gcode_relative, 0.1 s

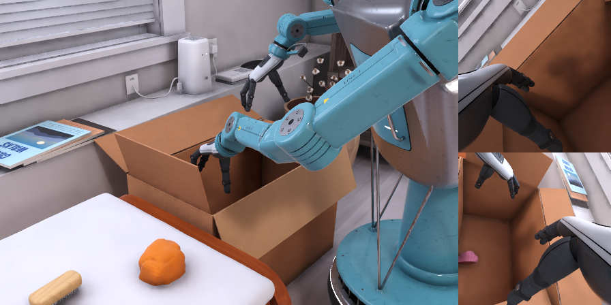R 328 -414 567, -18 0 -98, 98 0 -18, 96, tips 15 -12 123, 21 106 124, 4 106 125. L 511 -232 425, 8 -11 -99, -56 81 -14, 96, tips 15 13 123, 21 -106 124, 4 -107 125. Camera 617 868 989, -13 -91 -40, -99 14 0

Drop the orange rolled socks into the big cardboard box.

T2 G91 G1 X1.0 Y3.3 Z23.5
